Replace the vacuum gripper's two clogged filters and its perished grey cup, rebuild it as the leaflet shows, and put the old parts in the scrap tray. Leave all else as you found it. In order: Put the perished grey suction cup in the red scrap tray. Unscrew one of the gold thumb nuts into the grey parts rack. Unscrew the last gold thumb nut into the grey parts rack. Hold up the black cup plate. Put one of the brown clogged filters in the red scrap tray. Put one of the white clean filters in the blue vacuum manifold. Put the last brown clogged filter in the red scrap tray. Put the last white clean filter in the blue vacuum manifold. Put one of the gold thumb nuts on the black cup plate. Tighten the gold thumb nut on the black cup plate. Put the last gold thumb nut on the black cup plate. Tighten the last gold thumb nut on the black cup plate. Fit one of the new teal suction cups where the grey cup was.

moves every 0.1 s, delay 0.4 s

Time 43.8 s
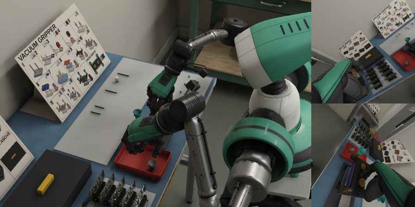C542 R510766544488599512435501424029t515524624i524569626m506569626r491540566l479539559e581737623 L500705436499600500593501464034t515477624i524429625m507429625r490460566l479461560e546728388

R501499502500457500500t501516496i499492498m500492497r500500497l501500497
R500499502499447500500t500514496m500492497r500500497l501501497
R499499502499444500500t500514496i499491498m500490497r500500497l501501498
R499499502499442500500r500500497l500500498
R498499501499443500500t500512496i499493498m499492497l500500498
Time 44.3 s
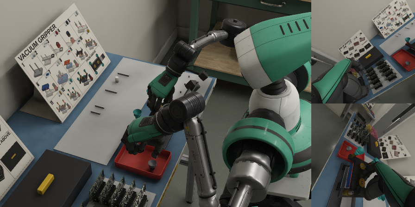C542 R510766544487598511439501421021t516530624i524565625m506565625r490540565l478539558e581739623 L500705436499600500593501464034t515477624i524429625m507429625r490460566l479461560e546728388

R499499501499461500500t500505498i499497499m500497498r500501500l501500500e474498480
R499499500500486500500t499500500i500501500m500501500r500500502l500500501
R500499499501517500500t499499500i500502500m500502500
R501499499501543500500t499499500i500502500m500502500l500500501
R502500499501555500500t500499500i500502500m500503500
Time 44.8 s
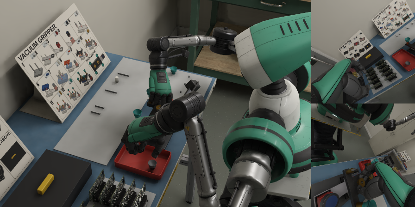C542 R510766544484598494536500407019t516530624i524564625m506565626r490540560l479540554e570744614 L500705436499600500593501464034t515477624i524429625m507429625r490460566l479461560e546728388

R502500498500557500500t500498500i500502500m500503500e529489520
R501500498500556500500i500502500
R501499498500555500500i500501500
R500499498500542501500t499504500i499495500m500494500r499500504l500499504e499496500
R499499499500520501500m500494500
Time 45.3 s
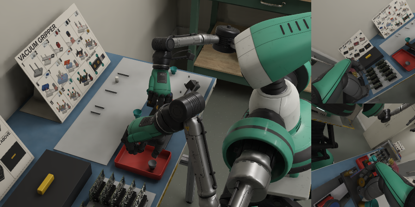C542 R510766544483599501499501400025t516528624i524568625m506568626r491540562l479540555e576742619 L500705436499600500593501464034t515477624i524429625m507429625r490460566l479461560e546728388

R500500499500504501500i500495500m500494500
R500499500500499501500i500499499m500499499
R501500501500486500500t501510497i499496498m500497497r500501498l500501498
R501500502500466499500t502516495i498493498m500494497r500500497l501500497
R500499502500451500500m500493497l501501497
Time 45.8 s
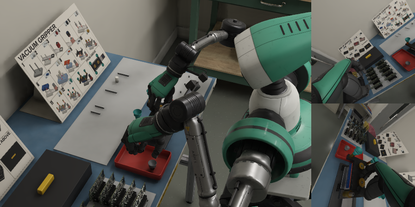C542 R510766544489599513428500431023t515529624i524566626m506566626r490540565l479539559e580738622 L500705436499600500593501464034t515477624i524429625m507429625r490460566l479461560e546728388

R499499502499445500500t501514496i499491498m500492497r500500497l501501498
R499499502499443500500r500500497l501501498
R499499502499442500500l500500498
R499499501499450500500t500508498i499495499m500495499r500500499l500500499
R500499500500473500500t500501500i500499500m500499500r500500501l500500501e482497486
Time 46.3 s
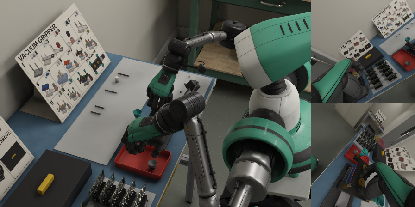C542 R510766544484599507464501407020t516531624i523566625m506566625r490540563l479539557e580741622 L500705436499600500593501464034t515477624i524429625m507429625r490460566l479461560e546728388

R501499500501502500500t500499500i500501500m500501500
R501499499501531500500t499499500i500502500m500502500
R502500499501549500500t500499500i499502500m500502500
R502500499501556500500t500498500i500503500m500503500e532491523
R502500498500557500500i500502500
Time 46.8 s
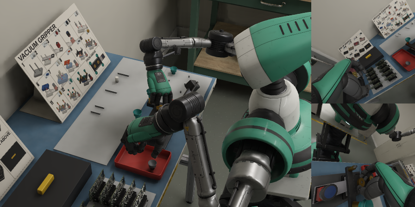C542 R510766544485598491548499412021t517530624i524566626m506565625r490540561l478540555e567744612 L499706436499600500593501464034t515477624i524429625m507429625r490460566l479461560e546728388

R501499497500556501500
R500499497500551501500t499502500i500496500m500497500r500500504l500499504
R499499498500531501500t499504500i500494500m500495500e497499499
Ri500494500m500495500
Rt500502499i500499499m500499499
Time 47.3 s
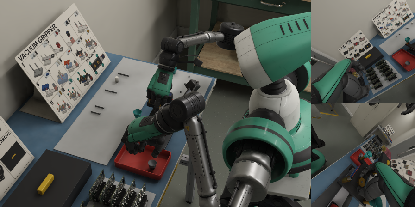C542 R510766544485599506468501405027t516527624i524570626m506569625r490540562l478540556e580740622 L500705437499600500593501464034t515477624i524429625m507429625r490460566l479461560e546728388

R500500501500495500500t501508498i499498499m500497499r500501499l501500499
R501500501500476500500t501514496i499495498m499494497r500500497l501500497
R501500502500456500500t501516495i499493498m499493497
R500499503500445500500i499492498m500492497r500500497l501500497
R499499502499442500500r500500497
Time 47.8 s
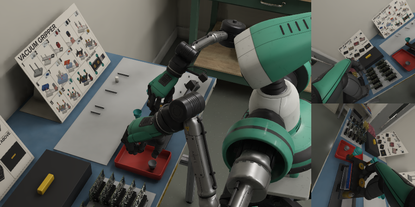C542 R510766543488599512428500431022t515528624i524565626m507566625r490540566l478539559e580739622 L500705436499600500593501464034t515477624i524429625m507429625r490460566l479461560e546728388

R498499502499442500500t500514496l501501498
R498499501499444500500t499511497i499493498m500494498r500500498l500500498
R499499500499464500500t500504499i500498499m500498499r500501500l500499500e476498481
R499499500500487500500t500500499i500501500m500501500r500500501l500499501
Rt499499500i500502500m500502500r500500502
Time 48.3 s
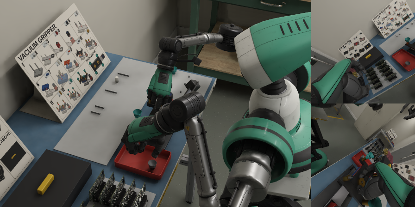C542 R510766544483599501497501400019t517531624i524565625m506566625r490540562l479539556e577743619 L500705436499600500593501464034t515477624i524429625m507429625r490460566l479461560e546728388

Rt499499500i500502500m500502500
Rt499498500i500502500m500502500
hold
R501500499500503500500
R501500499501522500500t500499500l500500501
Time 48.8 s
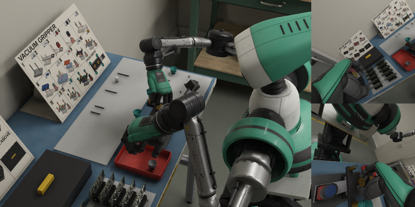C542 R510766544485598491548500412023t517529624i524567625m507567625r490540561l479539555e567744612 L500705436499600500593501464034t515477624i524429625m507429625r490460566l479461560e546728388

R502500499501544499500t499499500i500501500r500500501
R503500499500554500500t499498500r500500502l500500501
R502500498500557500500m500501500l501500502e528489520
R501500498500556500500t499498501r500500502
R500499497500555501500t499498501m500499500r500500502l500500503
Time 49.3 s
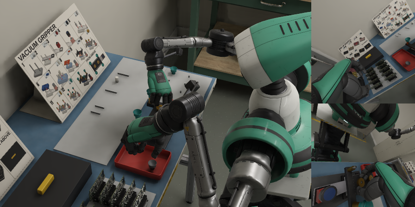C542 R510766544484599494536501407027t517527624i524569625m507569625r490540562l479539556e570744614 L499706436500600500593501464034t515477624i524429625m507429625r490460566l479461560e546728388

R500499498500540501500t499503500i500495500m500495500e499497500
R500499499499517501500t500505500
Rt500505500i500495500m500495500
R500500501500499500500t500501500i499500500m500499500
R501500501501484500500t501506498i499497499m500497498r500501499l500501499
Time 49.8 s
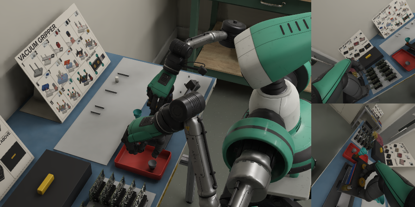C542 R510766544487599511439501421030t515524624i524569625m507570625r490540565l479539558e581739622 L500705436499600500593501464034t515477624i524429625m507429625r490460566l479461560e546728388

R501500501500462500500t501512496i499493498m499494497r500500497l501500497
R501500502499448500500t501515496i499491498m499492497l501501497
R500499502499444500500t501513496r500500497
R499499502499442501500t500514496i498491497m500492497r500500497l501500497
R499499502499441501500t500513496l500500498
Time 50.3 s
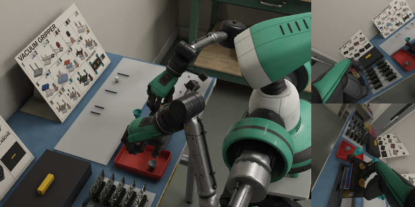C542 R510766544487598512435501424022t515529624i524566626m507566625r490540565l478539560e580740622 L500705436499600500593501464034t515477624i524429625m507429625r490460566l479461560e546728388

R499499501500455500500t500507499i499495499m500496499r500500499l500500499
R499499500500479500500t500501500i501500500m500501500r500500502l500500501
R500499500501508500500t500499500i500501500r500500502e505496505
R501499499502536500500i500502500m500502500l500500501
R502500499501552500500t499498500i500502500m500502500l500500501
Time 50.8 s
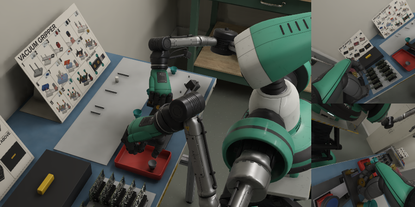C542 R510766544484598494531500405019t516531624i524565625m505565625r491540561l479539555e571745615 L500705436499600500593501464034t515477624i524429625m507429625r490460566l479461560e546728388

R502500499500557500500t500498500i500502500m500503500
R501500498500557501500i500502500
R501499497500555501500
R500499497500547501500t499503500i499495500m501496500r499500504l500500503
R500499498500527501500t499504500
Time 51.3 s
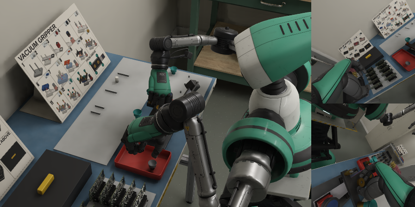C542 R510766544483599500505501400024t516528624i524567625m505567625r491540562l479540556e575744618 L500705436499600500593501464034t515477624i524429625m507429625r490460566l479461560e546728388

Ri500495500m501495500
R500500501500500500500t500504499i500499499m500499499
R500500501500491500500t501510497i499496498m500496498r500500497l500500498
R500500501500471500500t502516495i499493498m499493497l501500497
R500499502500453500500i499493498r500500497
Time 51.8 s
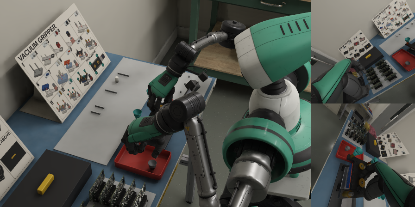C542 R510766543489599512428500430023t515528624i524566626m506566625r490540566l479539559e580740622 L500705436499600500593501464034t515477624i524429625m507429625r490460566l479461560e546728388

R499499502499445500500i499492498m500492497r500500497l501501498
R499499502499442500500t500514496r500500497l501500498
R499499502499441500500r500500497l500500498
R499499501499447500500t499510497i499494498m500495498l500500499
R499499500499469500500t500503499i500498499m500498499r500500501l500500501
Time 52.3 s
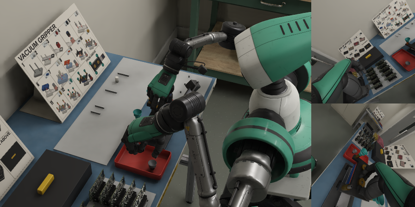C542 R510766544485599508459501409019t516531624i524565625m506566625r490540563l479539557e580742622 L500705436499600500593501464034t515477624i524429625m507429625r490460566l479461560e546728388

R500499499500495500500t500499500i500501500m500501500
R501499499501525500500t500499500i500502500m500502500e516497514
R501499499501547500500t500499500i500502500m500502500
R502500499501556500500t500498500i500503500m500503500
R502500498500557500500
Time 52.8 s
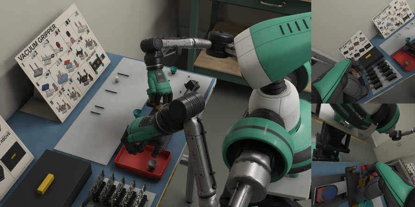C542 R510766544485598491547499412020t517530624i524565625m507565625r490540560l479540555e567745612 L499706436499600500593501464034t515477624i524429625m507429625r490460566l479461560e546728388

R501500498500556500500t500499500
R500500498500554501500t498500500i500499500m500499500r500501504l500499504e504495503
R499499498500536501500t498504500i500496500m500496500
hold
Ri500496500m500496500r500500501
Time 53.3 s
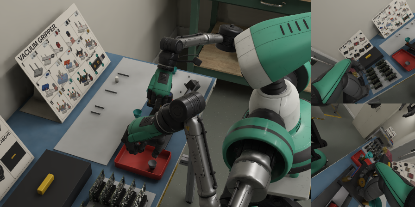C542 R510766544484599506472501404027t517527624i524569625m507569625r490540562l479540556e579743621 L500705436499600500593501464034t515477624i524429625m507429625r490460566l479461560e546728388

R501500500500498500500t500503499i499499499m500499499l501500500
R501500501500480500500t501510498i499496499m500497499r500500498l501501498
R501500502500459500500t502516495i499493498m499494497r500500497
R500499502499447500500m499493497r500500497l501500497
R499499502499443500500t501514496i499491498m500491497r500500497l500500497
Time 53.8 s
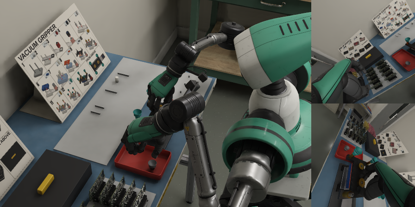C542 R510766544488599513428500431023t515528624i524566625m507566625r490540566l478539560e580741622 L499705436499600500593501464034t515477624i524429625m507429625r490460566l479461560e546728388

R499499501499441501500r500500497
R499499501499442501500t499512497m500493498l500500498
R499499501500459500500t500506498i499497499m500497499r500501500l501500500
Rt500501500i500501500m500501500r500500502l500500501
Rt500500499i500502500m500502500
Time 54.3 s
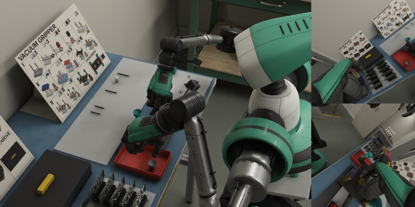C542 R510766544483599502492501400019t516532624i524566625m506566625r490540562l479539556e577745619 L500705437499600500593501464034t515477624i524429625m507429625r490460566l479461560e546728388

Rt499499500i500502500m500502500l500500501
R500499499500500500500t499498500i500502500m500502500
R500500499i500502500
R500500500500501500500i500501500
R501500500501517500500
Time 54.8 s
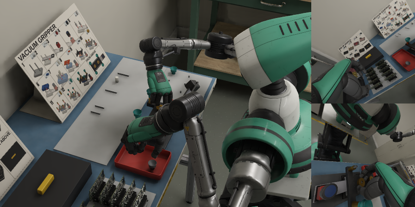C542 R510766544485598492548500412022t517530624i524567625m506567625r490540562l479540556e567746611 L500705436499600500593501464034t515477624i524429625m507429625r490460566l479461560e546728388

R502500499501540500500t500499500
R502500499500555500500r500500501l500500501e534496525
R502500499500559500500t500499500
R501499498500558501500t500499500
R501500497500555501500t499498500r500500502l500500501e508494506
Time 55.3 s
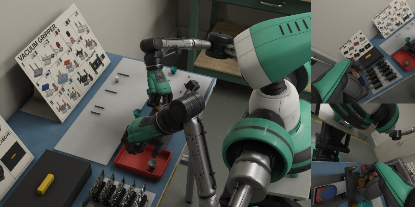C542 R510766544484599494539500408026t516528624i524569625m506569625r490540563l479540556e568746613 L499706436499600500593501464034t515477624i524429625m507429625r490460566l479461560e546728388

R500499497500542501500t499504500i499495500m501495500r500500503l500499502e498503499
R499499499500520501500t499504500
Ri500495500m500495500
R500500501500499500500i500499499m500499499
R501500501500486500500t500509498i499497499m499496498r500500497l501501498
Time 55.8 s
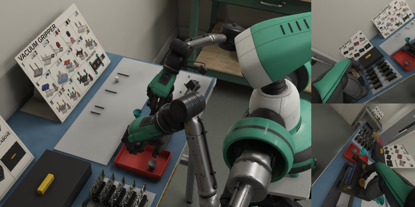C542 R511766544487599511441501419028t516526624i524569625m506569625r490540564l478540558e580743621 L500705436499600500593501464034t515477624i524429625m507429625r490460566l479461560e546728388

R501500502500465500500t501515496i499494498m499493497
R500500502500449500500t501515495i499493498r500500497l501501497
R499499503499443500500t500515495i499492498m500491497r500500497
R498499502499442500500i499491498l500500498
R498499501499442500500r500500497l500500498
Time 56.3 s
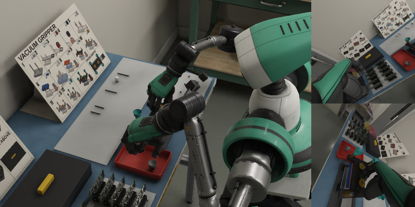C542 R510766544488598512434501425021t516529624i524565625m506566625r490540566l479539559e580744621 L500705436499600500593501464034t515477624i524429625m507429625r490460566l479461560e546728388

R498499501499452500500t499508498i499495499m500495498r500500499l500500499
R499499500499475500500t500501500i499500500m499500500r500500501l500500501
R500499499500505500500t500499500i500501500m500501500
R501499499501533500500i500502500m500502500
R501500499501551499500t499499500i500503500m500503500e530497524
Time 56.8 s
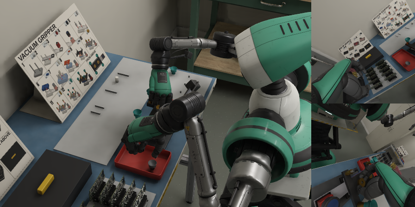C542 R510766544483598496528501404019t517531624i524564625m506565625r491540561l479540555e571748614 L500705436499600500593501464034t515477624i524429625m507429625r490460566l479461560e546728388

R501500498501558500500t500498500i500503500m500503500
R501500498500559500500
R501500497500558501500
R500499497500548501500t498503500i500495500m501495500r499500504l500499504
R500498498499526501500t498504500
